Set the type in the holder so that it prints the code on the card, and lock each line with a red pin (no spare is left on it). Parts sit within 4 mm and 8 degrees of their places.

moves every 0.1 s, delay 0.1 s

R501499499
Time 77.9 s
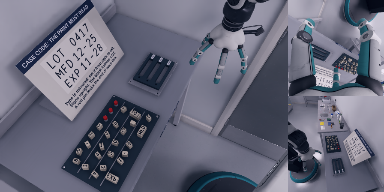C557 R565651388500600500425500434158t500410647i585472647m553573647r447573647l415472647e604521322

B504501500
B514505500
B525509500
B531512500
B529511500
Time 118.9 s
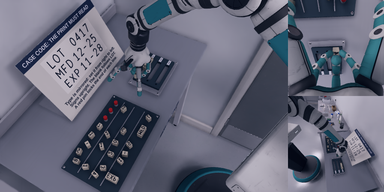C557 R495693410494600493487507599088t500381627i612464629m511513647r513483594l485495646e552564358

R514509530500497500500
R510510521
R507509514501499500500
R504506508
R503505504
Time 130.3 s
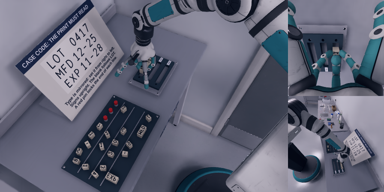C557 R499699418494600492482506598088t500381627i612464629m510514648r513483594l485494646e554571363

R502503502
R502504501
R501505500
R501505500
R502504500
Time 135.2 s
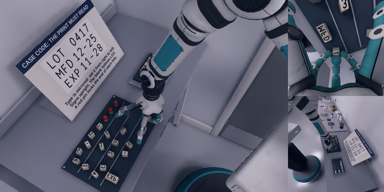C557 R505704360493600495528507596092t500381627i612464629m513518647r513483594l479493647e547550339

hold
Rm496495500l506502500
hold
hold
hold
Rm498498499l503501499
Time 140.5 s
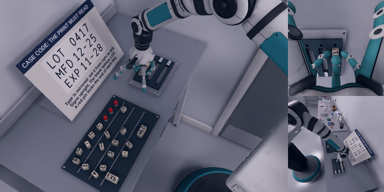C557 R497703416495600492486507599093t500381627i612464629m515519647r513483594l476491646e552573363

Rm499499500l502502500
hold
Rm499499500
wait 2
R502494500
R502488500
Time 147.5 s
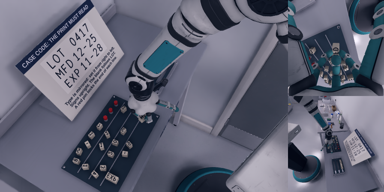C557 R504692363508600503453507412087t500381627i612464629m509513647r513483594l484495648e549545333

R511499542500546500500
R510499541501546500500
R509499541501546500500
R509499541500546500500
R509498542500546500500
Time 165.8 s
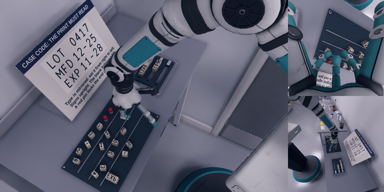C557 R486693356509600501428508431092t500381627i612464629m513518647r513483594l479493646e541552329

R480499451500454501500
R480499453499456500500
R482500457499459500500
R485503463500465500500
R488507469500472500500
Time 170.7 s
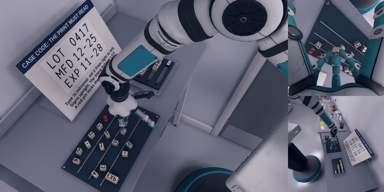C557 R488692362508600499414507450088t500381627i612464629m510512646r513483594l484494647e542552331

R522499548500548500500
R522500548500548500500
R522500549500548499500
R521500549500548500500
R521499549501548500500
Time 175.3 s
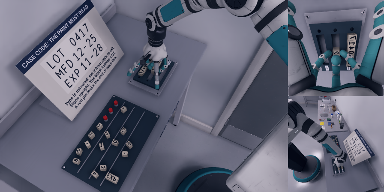C557 R512703420498600490492509599091t500381627i612464629m513515645r513483594l480493647e558571366

R501499501m505509501
R501494501m506509503
R501489500m506507505
R500483498500498500500m503500503
R498480494500496500500m499493501
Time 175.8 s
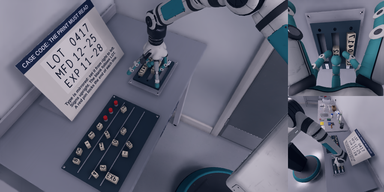C557 R512699420498600490490509599097t500381627i612464629m519524648r513483594l480493647e559568365

R491480486500489500500m496493499
R485485475500480500500m495496499l499500500
R477491464500470500500
R471495456500462500500m498500499
R468497451500457501500
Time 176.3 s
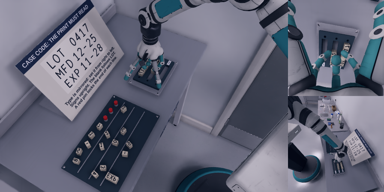C557 R504693408501600491456509590092t500381627i612464629m514518647r513483594l479493647e553562357

R467498449500455501500
R466498449500455501500m500501500
R465499449499455500500
R465500449499455500500
R466500450499455501500
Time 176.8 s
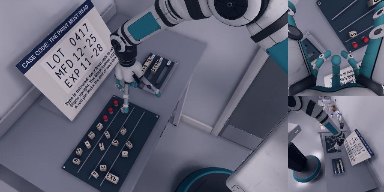C557 R484692381507600494404509527092t500381627i612464629m513518646r513483594l479492647e541561342

R466499450499455501500
R466498450499455501500
R466498451499455500500
R467499452499456500500
R468501455499460501500
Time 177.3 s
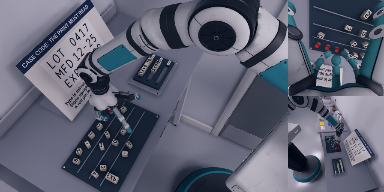C557 R465692354510600500416508446092t500381627i612464629m513518646r513483594l479492647e532564326

R471502460499464501500
R477505467500470500500
R481507473500476501500
R487509480499482501500
R492508487499488500500
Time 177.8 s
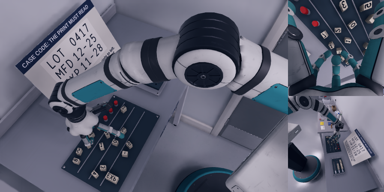C557 R451695336508600505460507409092t500381627i612464629m513518646r513483594l479493647e526572316

R496506494500494500500
R499504497500498501500
R500501499500499501500
R501499499
hold
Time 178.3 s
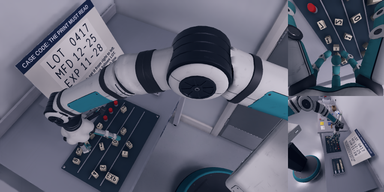C557 R449698333507600505468507406092t500381627i612464629m513518646r513483594l479493647e525574315

R502499500
hold
hold
R501503500
R502508500500501500500
R502511500
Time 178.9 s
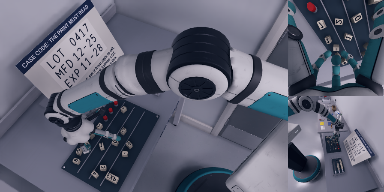C557 R449700333507600505468507406092t500381627i612464629m513518646r513483594l479493647e524575315

R502511500
R502507499
R501504499
hold
hold
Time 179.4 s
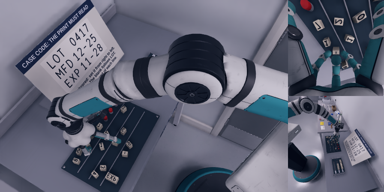C557 R449704333507600505467507406092t500381627i612464629m513518646r513483594l479493647e524578316

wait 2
Rm496495500l505502500
hold
Rl505502500
hold
Rm498498500l503502500
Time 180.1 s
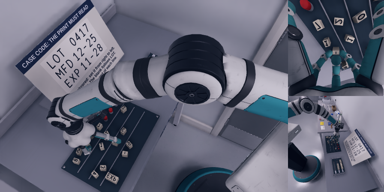C557 R449704333507600505467507406089t500381627i612464629m510514647r513483594l483494647e524578316

Rm498497499l504503499
R502499500m497496499l505503498
Rm496495498l505504497
Rm495495497l505504496
Rm494495496l505504495
hold
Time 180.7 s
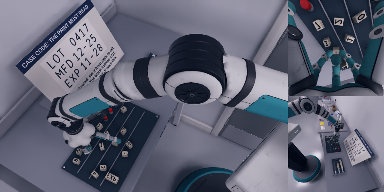C557 R449704333507600505467507406088t500381627i612464629m510513648r513483594l484495647e524578316

hold
R501493500
R502486501
R503479502500501500500
R505477505500504500500
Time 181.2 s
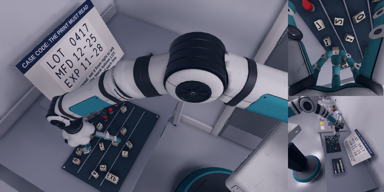C557 R449701334507600505467507406088t500381627i612464629m510513647r513483594l484495646e525575316

R511479513500512500500
R518483521500520500500
R525489532500530500500
R531493539500537500500
R535497545500542500500
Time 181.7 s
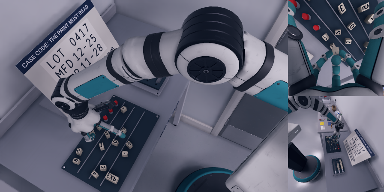C557 R458693345508600502435507424088t500381627i612464629m510513647r513483594l484495646e530565323

R536498547500544500500
R537499548500545500500
R537498548500545500500
R537498548500545500500
R536498548500544499500
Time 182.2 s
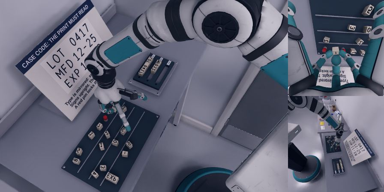C557 R477692370507600495400507496088t500381627i612464629m510513647r513483594l484495646e540560339

R536499547500544499500
R535499547501544500500
R535499548501544500500
R534499547500543500500
R532501544500540500500
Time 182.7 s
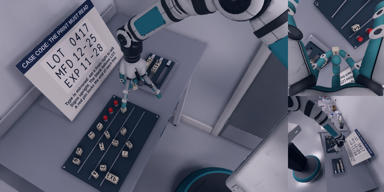C557 R497692398501600491436507576088t500381627i612464629m510513647r513483594l484495646e551559353

R529503539501536500500
R524506533501530500500
R519508527500524500500
R514510519500517500500
R510509513501511500500
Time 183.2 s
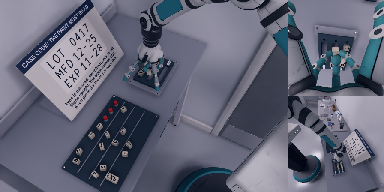C557 R508695414497600492480508598088t500381627i612464629m510513647r513483594l484495646e557564362

R506507506501506500500
R503504502
R502502500500501500500
hold
R501500499
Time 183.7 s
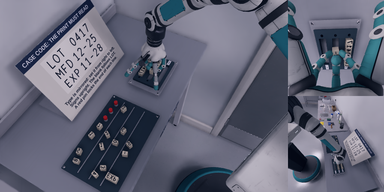C557 R510699416496600492489507599088t500381627i612464629m510513647r513483594l484495646e558565363

hold
hold
hold
R501500501501502503500
R502501502502503505500
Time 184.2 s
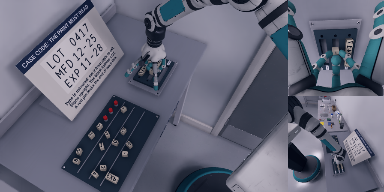C557 R509699416495600493490506599088t500381627i612464629m510513647r513483594l484495646e558565363

R503502502
R502503502500501501500
R501504501
R501505500
R502504499
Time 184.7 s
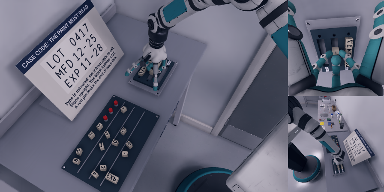C557 R510702417492599494492505600088t500381627i612464629m510513647r513483594l484495646e559566364

R502503500
R502502500
hold
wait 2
Rm504506500l493498500
Rm505507500l492497500
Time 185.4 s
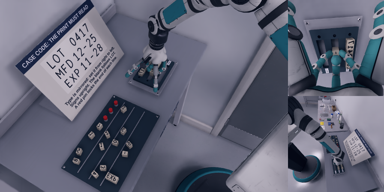C557 R510703417492599494492505600088t500381627i612464629m510513647r513483594l484495646e558567365

Rl492497499
Rl496499500
Rm500501501l501500501
Rm499499501l503501501
Rm498498502
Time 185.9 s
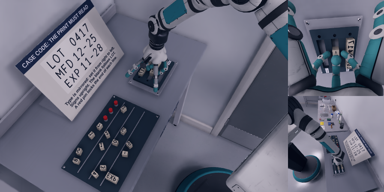C557 R510703417492599494492505600092t500381627i612464629m514518647r513483594l477493646e558567365

Rm497497501
Rm499498500
Rm500500499
Rm501502499
hold
R501498500l500500501
R501494500
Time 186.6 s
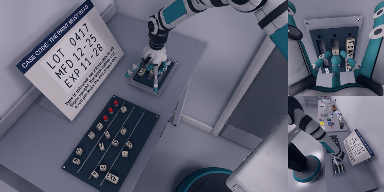C557 R510703417492599494492505600091t500381627i612464629m512517647r513483594l479493646e558567364

R501488499
R500483497500498500500
R498480494500495500500
R492482485500488500500
R486485476500480499500
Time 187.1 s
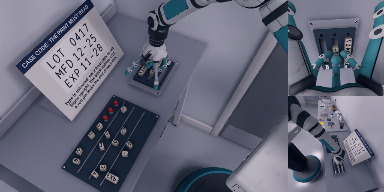C557 R509695415492599494486505599092t500381627i612464629m513518647r513483594l479493647e559561361

R478491464500471499500
R472495454499463499500
R469498449500458499500
R469499448500457499500
R472502450500460499500
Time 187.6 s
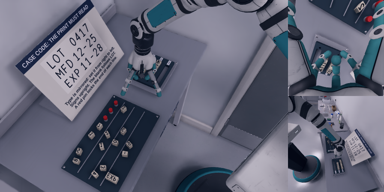C557 R495692393499600491430506571092t500381627i612464629m513518647r513483594l479493647e549558349

R475503456500464499500
R479506463500470499500
R483507471500476500500
R488508479500483500500
R493508487500489500500
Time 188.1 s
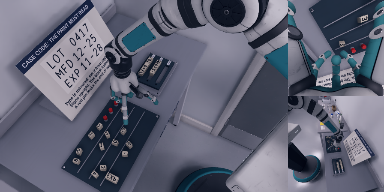C557 R482696372506600493402507519092t500381627i612464629m513518647r513483594l479493647e540561340

R497507493500494500500
R499504496500497501500
hold
R502500499500500500500
hold
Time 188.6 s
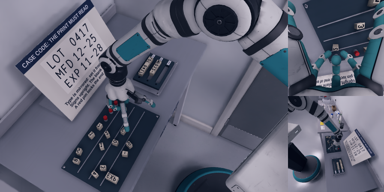C557 R481699370506600494401507513092t500381627i612464629m513518647r513483594l479493647e539562339

hold
hold
R502503501
R502508501
R502511500
R501510500
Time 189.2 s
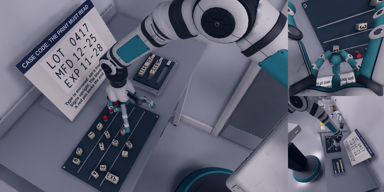C557 R481702370507600494401507513092t500381627i612464629m513518647r513483594l479493647e538565340

R501507500
R501504500
hold
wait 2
R502499500m497495500l506502500
hold
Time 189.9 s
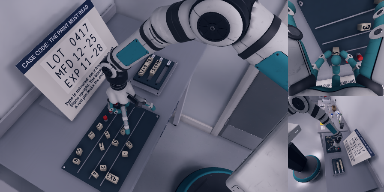C557 R481704370507600494401507513092t500381627i612464629m513518647r513483594l479493647e537566340

hold
hold
Rm498498498l503501498
Rm496497497l504502498
Rm495496496l505502497
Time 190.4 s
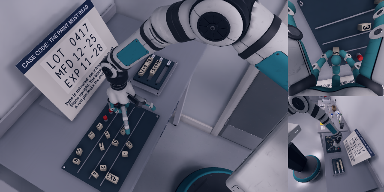C557 R481704370507600494401507513089t500381627i612464629m511514647r513483594l484494647e537566340

Rm495496496l505503497
Rm494496496l506503496
Rm494496497l506504496
hold
hold
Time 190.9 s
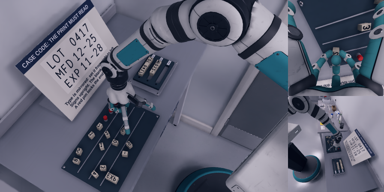C557 R481704370507600494401507513088t500381627i612464629m510514646r513483594l484494646e537566340

R501493500
R501487500
R502480501500501500500
R505477504500504500500
R510479512500511500500
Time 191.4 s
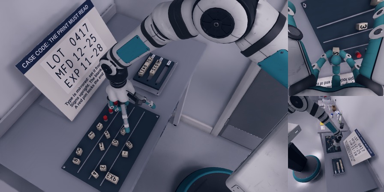C557 R481699371506600494401507515088t500381627i612464629m510514646r513483594l484494646e540561339

R516484522500519500500
R522489533500528500500
R527493541500535500500
R530496546500539499500
R530498547500540499500
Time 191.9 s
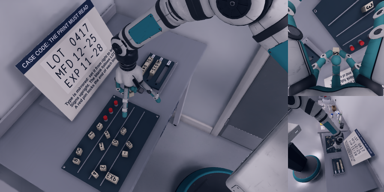C557 R491692387503600492419507558088t500381627i612464629m510514646r513483594l484494646e548558349

R529501543500538500500
R526503538501534500500
R522506532501529499500
R518509526500523500500
R513510519500516500500
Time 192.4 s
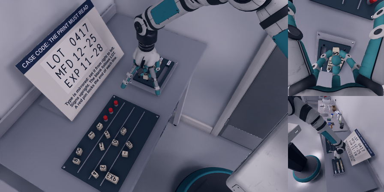C557 R505695407499600491470508595088t500381627i612464629m510514646r513483594l484494646e555562359

R509509513501510500500
R506507507501506500500
R504504503
R502502501
R501501500500500500500
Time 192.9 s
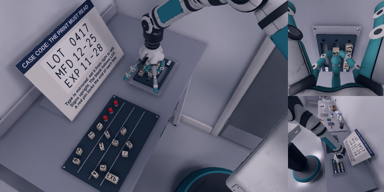C557 R508699412497600492484508598088t500381627i612464629m510514646r513483594l484494646e556565362

hold
hold
hold
hold
R502500501500498501500
R502502502501497501500
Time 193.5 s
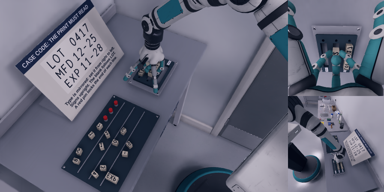C557 R508699413497600492483508598088t500381627i612464629m510514646r513483594l484494646e556565362

R502503502501498501500
R502504501
R502504501
R502505501
R502504500
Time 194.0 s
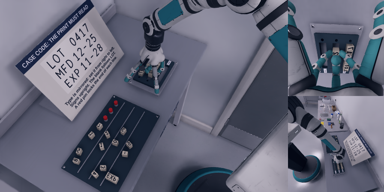C557 R508702414496600492481507598088t500381627i612464629m510514646r513483594l484494646e556567363

R502504500
hold
hold
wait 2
Rm504506500l492497500
Rm505507500
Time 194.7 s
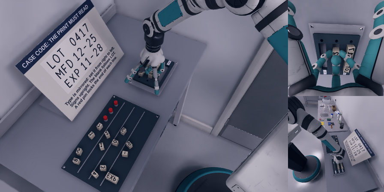C557 R508703414496600492481507598089t500381627i612464629m510514646r513483594l484494646e556567363

Rl492497499
Rm505507501l495499500
Rm505506502l499500500
Rm504505504l502501501
Rm502502503
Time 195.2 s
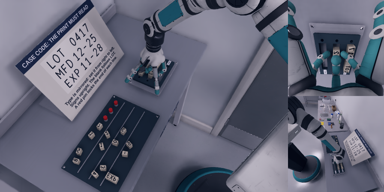C557 R509703414496600493481507598092t500381627i612464629m513518645r513483594l477492646e556567363

Rm500498502
Rm499497502
hold
hold
Rm501500500
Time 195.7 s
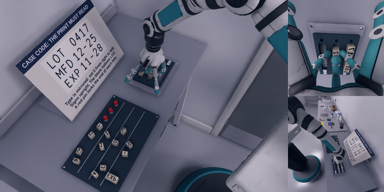C557 R508703414496600493481507598090t500381627i612464629m511515648r513483594l479492646e556567363

Rm502502498
R501494499m505507500
R501488499m503506499
R501482498m501502499
R500479494m499499499
R496481484500502500500m499498500l500501500
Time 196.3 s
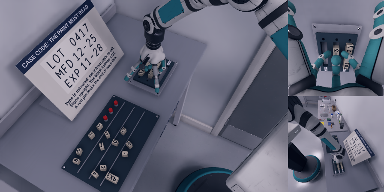C557 R508696412496600493481506598093t500381627i612464629m514519646r513483594l479492646e557562361

R493485471499504500500
R490490457499506500500
R487493447500507500500
R485496440500508500500
R485498437500509500500
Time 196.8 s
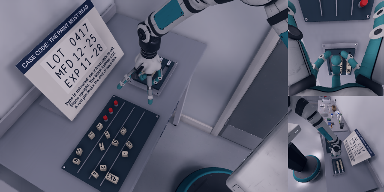C557 R501692386495600493494507600092t500381627i612464629m513518646r513483594l479493646e554552349

R485499436500509500500
R486498436499508500500
R486499437499508500500
R486500439499508501500
R487501444499508501500
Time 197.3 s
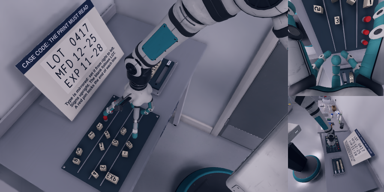C557 R493692355495600494508507599092t500381627i612464629m513518646r513483594l479493646e548546332

R488503449499507500500
R490506458500505500500
R492509466500504500500
R495509476499503501500
R498508484499502501500
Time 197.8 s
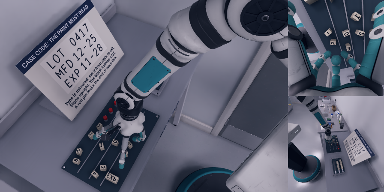C557 R487697333494600494518507598092t500381627i612464629m513518646r513483594l479493646e542547321

R500506491
R500504496500501500500
R500502499
hold
hold
